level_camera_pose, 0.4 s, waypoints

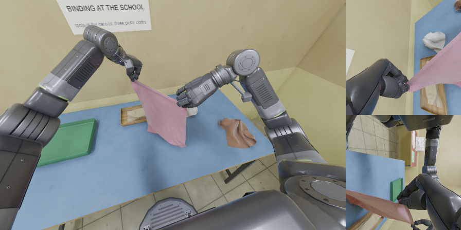R 40 298 339, -52 74 42, -63 0 -78, 0, tips 11 44 125, 22 47 124, 3 52 126, -12 47 122, -28 49 110. L -189 297 525, -24 95 20, -63 0 -77, 0, tips 16 -39 125, 22 -50 126, 4 -46 125, -13 -47 122, -28 -49 109. Base. Camera 665, 0 73 69, 100 0 0
R510575335448574542437500422000t500500500i500500500m500500500r500500500l500500500 L453574381476595520437500423000t500500500i500500500m500500500r500500500l500500500 B500500500

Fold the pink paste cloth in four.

R510562334448574542437500422000t506516495i498493497m501494497 L452562381476595520437500422000t500483494i499511496m500503499
